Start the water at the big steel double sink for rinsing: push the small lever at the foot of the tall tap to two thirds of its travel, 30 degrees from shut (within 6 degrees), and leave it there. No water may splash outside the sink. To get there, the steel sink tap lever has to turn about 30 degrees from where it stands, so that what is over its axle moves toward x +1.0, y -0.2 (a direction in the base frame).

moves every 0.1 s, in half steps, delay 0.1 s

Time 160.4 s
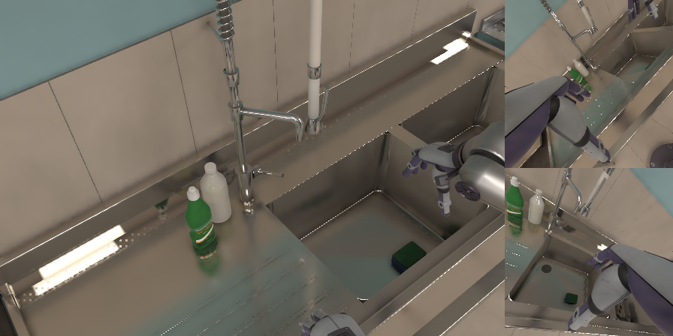C546 R576710431501600499464501593106t516488636i528615637m505616638r482616634 L517698334500600501535500407106t517512636i528385637m505384638r482384634

hold
Rt508504501i500504499m500501500
Rt541529501i502517492m500512499r500505499
Rt563562485i503527485m500527494r498516494
Rt555589463i504537472m500542482r497530486
Rt512596448i503526478m500540477r497530483
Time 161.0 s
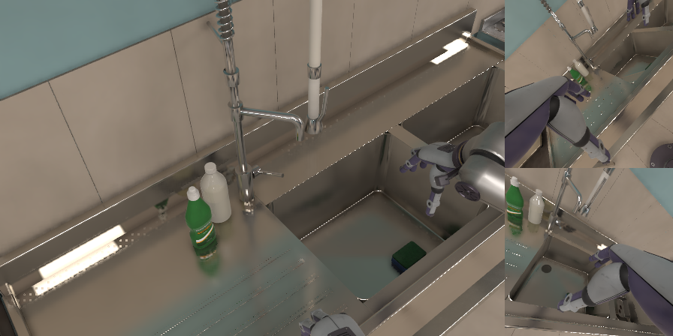C546 R576710431501600499464501593099t556514636i530630630m506628637r482622632 L517698334500600500535500407106t517512636i528385637m506384638r482384634

Rt482570458m500523484r497528479
Rt480534478m500512488
Rt485512494i500503496m500505494
Rt493504499r500503496
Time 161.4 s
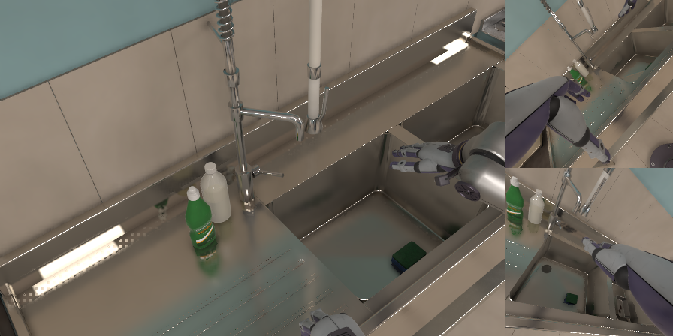C546 R576710431500600499464501593035t568610583i533656609m506666615r478658610 L517698334500600500535500407106t517512636i528385637m506384638r482384634

R489506503499502502500t495503499r500502497
R471516507498506508500t497501500
R449530516497512514500
R431542520497516519500
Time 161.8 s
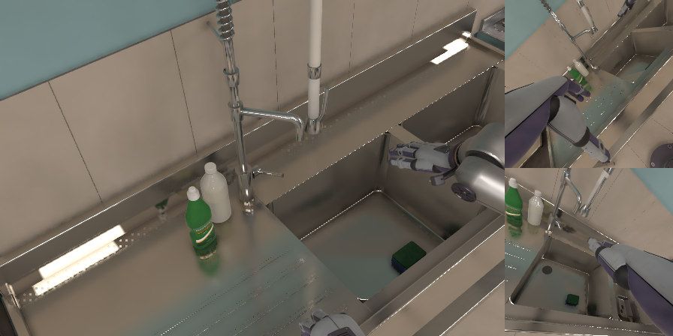C546 R572711432498600499466500594034t561614582i533659605m506670611r478661605 L517698334500600500535500407106t517512636i528385637m506384638r482384634

R418548522496518520500
R418548522495518522500
R414550525495518522500
R417548524497518523500
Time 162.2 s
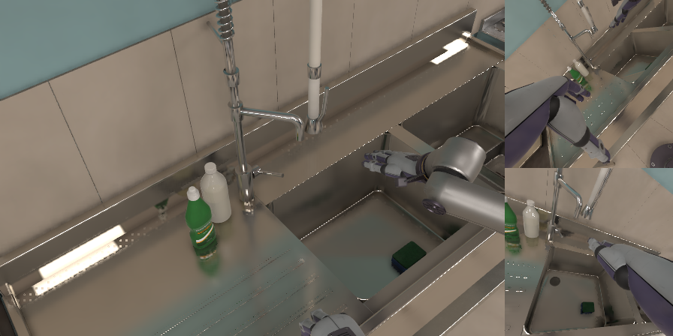C546 R555721436483598496479500598034t561614582i533659605m506670611r478661605 L517698334500600500535500407106t517512636i528385637m505384638r482384634

R418548522497518523500
R415550523497518523500
R415550523497518523500
R415550523497520523500
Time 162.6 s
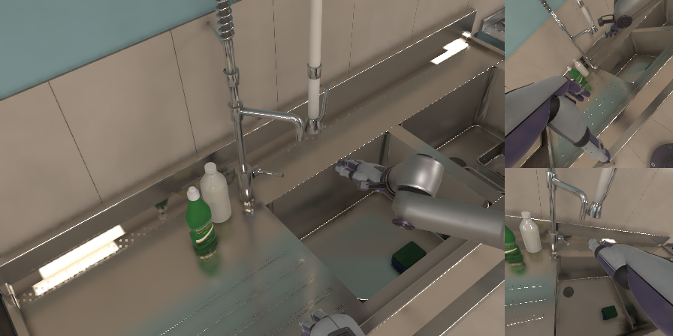C546 R536732441467594496493501600034t561614582i533659605m506670611r478661605 L517698334500600500535500407106t517512636i528385637m505384638r482384634

R418548522495520522500
R416548521495518522500
R415550523497518523500
R415550523497520523500
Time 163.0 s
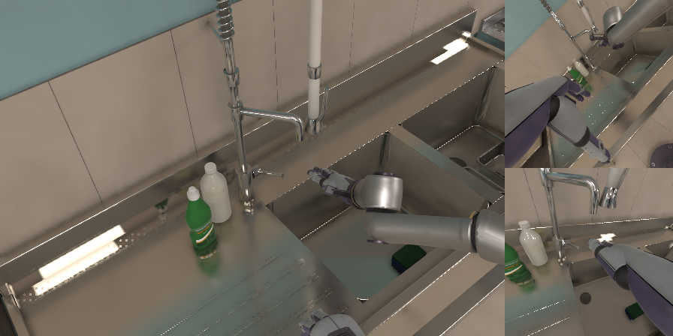C546 R517742446452588499507505600034t561614582i533659605m505670611r478661605 L517698334500600500536501407106t517512636i528385637m505384638r482384634

R417550524496520525500
R417548524496520525500
R423546522497518523500
R432538518497516519500
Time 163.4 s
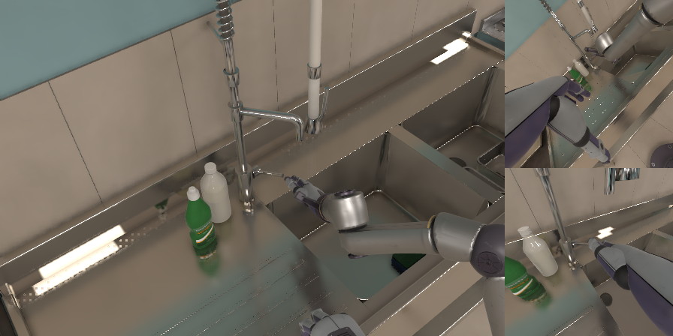C546 R498753451438578504520511597034t561614582i533659605m505670611r478661605 L517698334500600500535501407106t517512636i528385637m505384638r482384634

R448530513497512514500
R461520509499508511500
R477512508500506509500
hold
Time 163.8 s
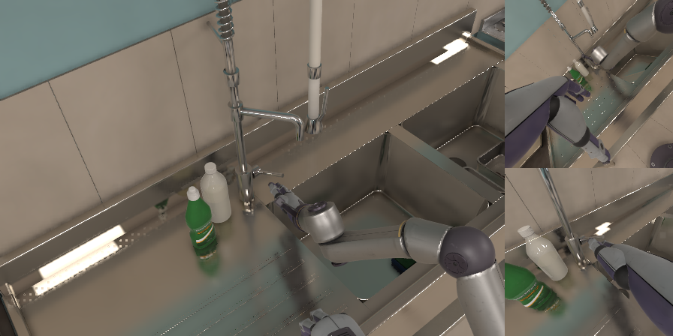C546 R486760454430571508527515595034t561614582i533659605m506670611r478661605 L517698334500600500535500407106t517512636i528385637m505384638r482384634

R499500502
hold
hold
R498508512499502502500
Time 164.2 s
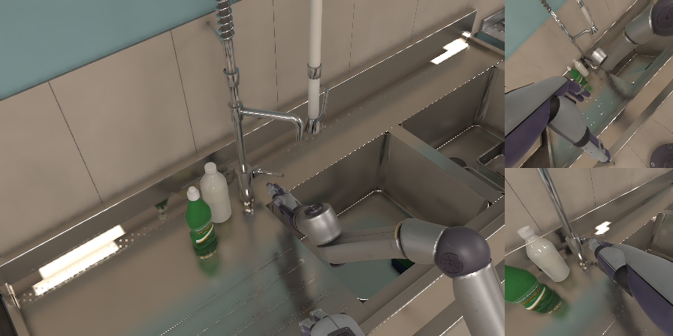C546 R485761454429570509528516595034t561614582i533659605m505670611r478661605 L517698334500600500535500407106t517512636i528385637m506384638r482384634

R497522532500502504500
R494526545500504509500
R491520547499506511500
R489510542499506511500
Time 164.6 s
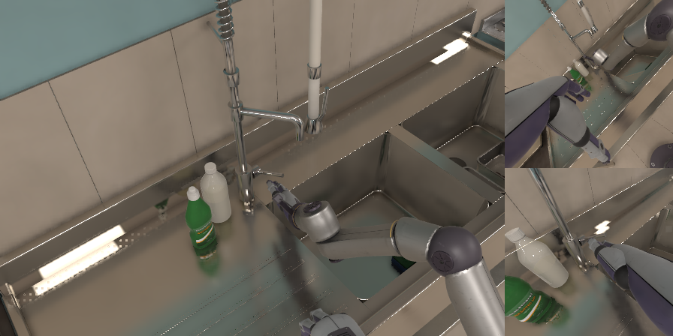C546 R484765462426567510529518594034t561614582i533659605m506670611r478661605 L517698334500600501535501407106t517512636i528385637m506384638r482384634

R493500535500506509500
R494492524501504507500
R496488516503502504500
R500482513506500501500
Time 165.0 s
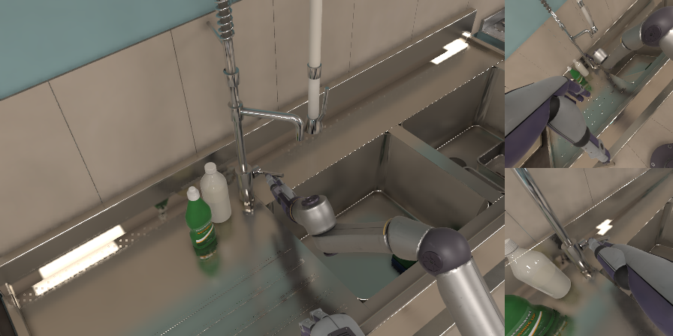C546 R482765468423562512531520593033t561614582i533658607m506670611r478661605 L517698334500600501535500407106t517512636i528385637m506384638r482384634

R500480513506500501500
R500480513506500501500
R499480515507500499500
R499482515i500503496
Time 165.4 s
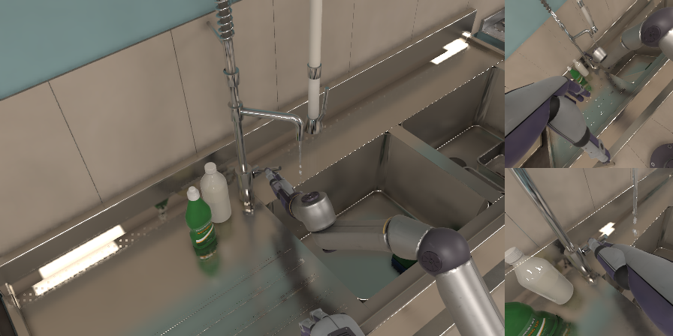C546 R481761471422561515531517593033t561614582i533656608m506670611r478661605 L517698334500600500535500407106t517512636i528385637m506384638r482384634

R496484512504500500500
R494488511504500500500i500503497
R495492509505498498500i500503497
R495494504
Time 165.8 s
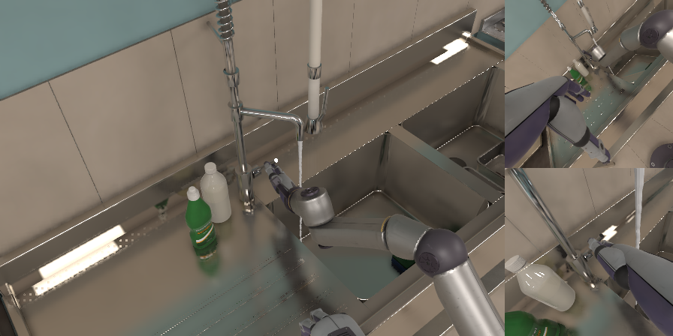C546 R481759473422561517532515594034t561614582i534659605m505670611r478661605 L517698334500600500535500407106t517512636i528385637m506384638r482384634

Ri500502497
R498498499i500502497
hold
hold
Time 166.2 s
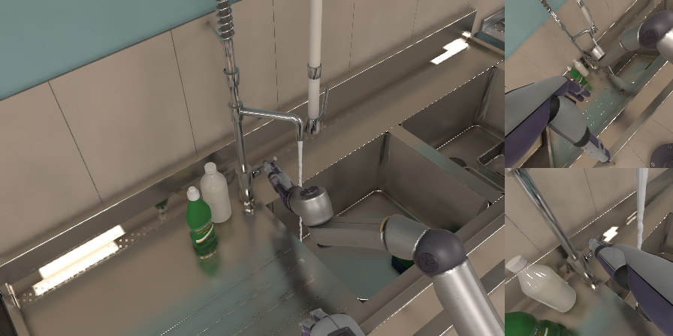C546 R480758474422561517531514594035t561614582i534661602m506670611r478661605 L517698334500600500535500407106t517512636i528385637m505384638r482384634

R503498495
R506494485500500500500
R509488471496500500500i500499501
R507482456494498499500i500498502
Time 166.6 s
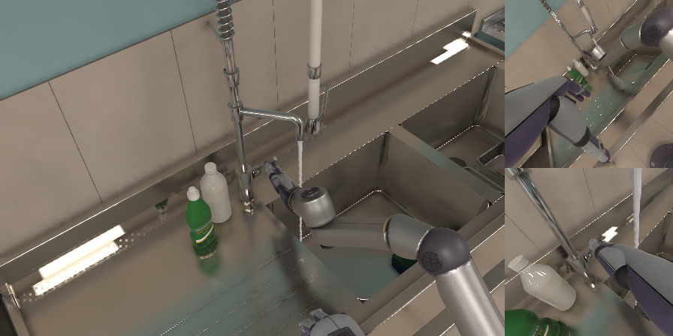C546 R481757471422561517532515594036t561614582i534662601m506670611r478661605 L517698334500600500535500407106t517512636i528385637m505384638r482384634

R514478439495492493500i500497503
R521484425495484484500i500498503
R529486411498476478500
R535488403501474478500
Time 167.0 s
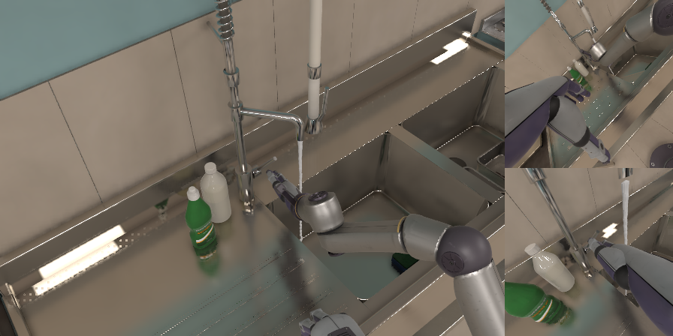C546 R485753457426567508525516595034t561614582i534659605m505670611r478661605 L517698334500600500535500407106t517512636i528385637m506384638r482384634

R541488406501474478500
R547492416502472479500i500500499
R546494430503474481500i500499500
R538496450501482485500
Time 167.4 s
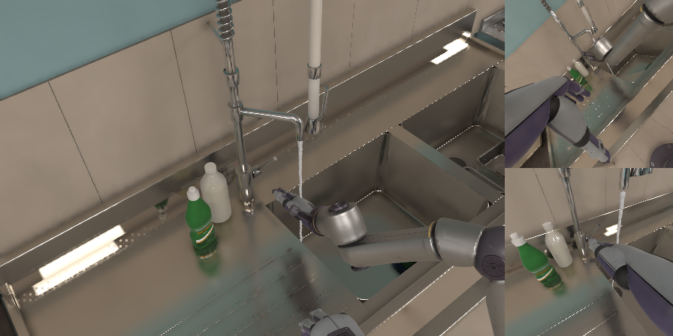C546 R495751437436577497508511599034t561614582i533659605m506670611r478661605 L517698334500600500535500406106t517512636i528385637m505384638r482384634

R523498469500488491500
Ri500501500
R503502499i500500501
Ri500501500
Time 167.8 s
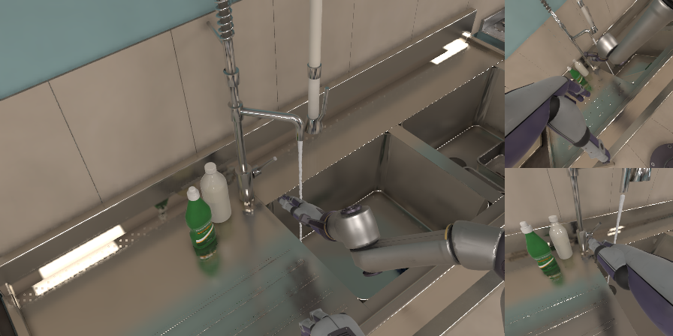C546 R499750432441580493502510599034t561614582i533659605m505670611r478661605 L517698334500600500535500407106t517512636i528385637m506384638r482384634

hold
hold
hold
hold
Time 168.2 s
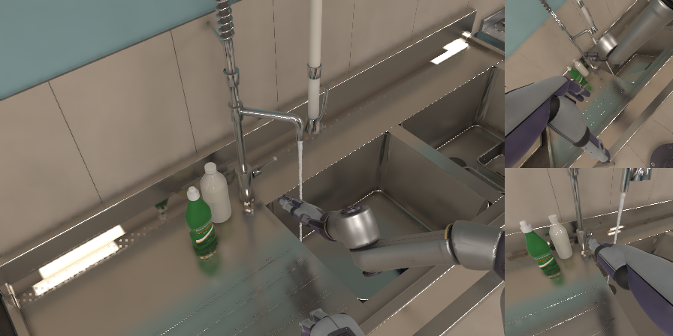C546 R499750432441580493502510599034t561614582i534659605m506670611r478661605 L517698334500600500535500407106t517512636i528385637m505384638r482384634

hold
hold
hold
hold
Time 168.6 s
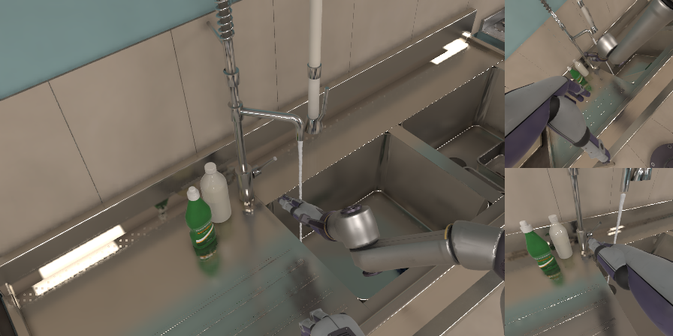C546 R499750432441580493502510599034t561614582i534659605m505670611r478661605 L517698334500600500535500407106t517512636i528385637m505384638r482384634

hold
hold
hold
hold
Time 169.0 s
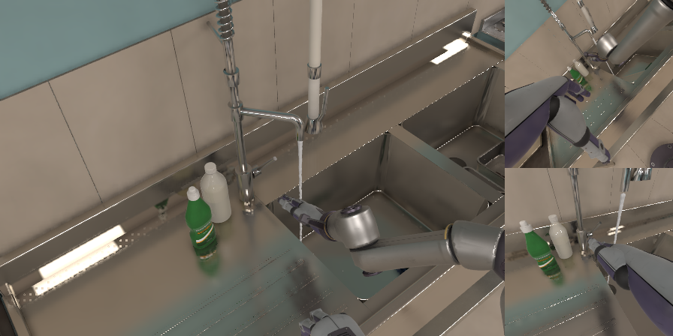C546 R499750432441580493502510599034t561614582i534659605m505670611r478661605 L517698334500600500535500407106t517512636i528385637m505384638r482384634

hold
hold
hold
hold
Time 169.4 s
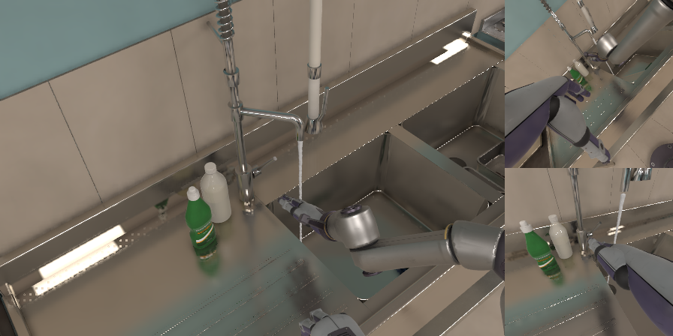C546 R499750432441580493502510599034t561614582i534659605m506670611r478661605 L517698334500600500535500407106t517512636i528385637m506384638r482384634

done
